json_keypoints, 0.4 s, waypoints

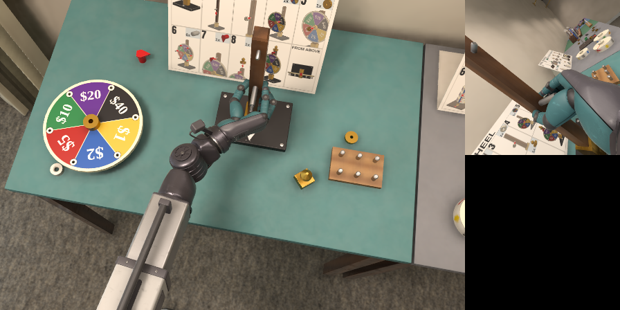R 841 -129 238, 100 5 -2, 5 -100 2, 25, tips 14 26 122, 22 65 123, 4 66 123, -13 66 120, -28 62 108. Base. Camera 380 -190 1131, 31 8 -95, 24 -97 0
{"arm": {"points": [720.9, -134.8, 240.1, 839.6, -106.4, 237.7, 841.9, -151.3, 238.5], "thumb": [14.4, 25.7, 122.1], "index": [22.1, 65.4, 123.0], "middle": [3.8, 65.9, 122.7], "ring": [-12.6, 65.6, 119.7], "little": [-27.9, 62.3, 108.1]}, "base": [0.0, 0.0, 0.000]}

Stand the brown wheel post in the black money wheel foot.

{"arm": {"points": [720.5, -134.3, 230.5, 839.6, -113.4, 228.2, 841.1, -143.5, 228.7], "thumb": [16.3, 46.7, 115.1], "index": [20.7, 53.2, 120.1], "middle": [4.4, 60.5, 121.1], "ring": [-12.6, 62.4, 119.0], "little": [-27.3, 62.4, 108.0]}}
